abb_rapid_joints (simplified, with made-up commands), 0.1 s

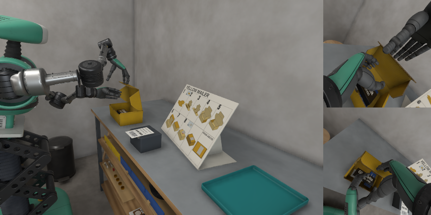R joints 107 15 -69 80 66 -103 63, 575 5 1037, -19 2 -98, 98 -7 -19, 96, tips 15 -12 123, 20 95 127, 4 107 126, -12 107 122, -28 103 103. L joints 52 20 -62 118 -29 -89 147, 572 -11 954, 83 -50 -25, -51 -86 -1, 58, tips 15 -11 125, 21 -84 126, 4 -83 125, -13 -83 122, -27 -83 111. Torso joints 173. Base. Camera 162 -1105 1224, 54 79 -29, 83 -55 4
T_ROB_R: MoveAbsJ [107.4,14.7,-68.6,79.8,65.8,-102.5,62.8], v10, fine, tool0;
T_ROB_R: g_MoveTo 96.0;
T_ROB_R: Set_thumb [15.0,-12.1,123.1];
T_ROB_R: Set_index [20.4,95.2,127.0];
T_ROB_R: Set_middle [3.6,106.5,125.7];
T_ROB_R: Set_ring [-12.1,106.7,121.5];
T_ROB_R: Set_little [-27.7,103.0,103.0];
T_ROB_L: MoveAbsJ [52.3,19.6,-62.3,117.9,-29.0,-89.2,146.6], v10, fine, tool0;
T_ROB_L: g_MoveTo 57.7;
T_ROB_L: Set_thumb [14.8,-10.7,124.5];
T_ROB_L: Set_index [21.2,-83.5,125.9];
T_ROB_L: Set_middle [3.9,-83.3,125.3];
T_ROB_L: Set_ring [-12.6,-83.5,121.8];
T_ROB_L: Set_little [-27.1,-83.0,110.9];
Set_torso [173.2];
Set_base [0.0,0.0,0.0];

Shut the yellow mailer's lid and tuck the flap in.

T_ROB_R: MoveAbsJ [107.2,14.9,-69.0,80.2,65.3,-102.2,62.9], v30, fine, tool0;
T_ROB_R: Set_thumb [15.1,-12.1,123.3];
T_ROB_R: Set_index [20.4,98.1,126.0];
T_ROB_R: Set_middle [3.5,106.2,125.7];
T_ROB_R: Set_ring [-12.1,106.7,121.6];
T_ROB_R: Set_little [-28.0,104.3,102.0];
T_ROB_L: MoveAbsJ [50.1,31.1,-60.8,127.1,-22.4,-83.7,143.4], v500, fine, tool0;
T_ROB_L: Set_thumb [14.9,-10.6,124.5];
T_ROB_L: Set_index [21.2,-84.1,125.8];
T_ROB_L: Set_middle [3.9,-83.6,125.5];
T_ROB_L: Set_ring [-12.6,-83.3,121.8];
T_ROB_L: Set_little [-27.9,-86.0,108.9];
Set_base [0.0,0.1,0.0];
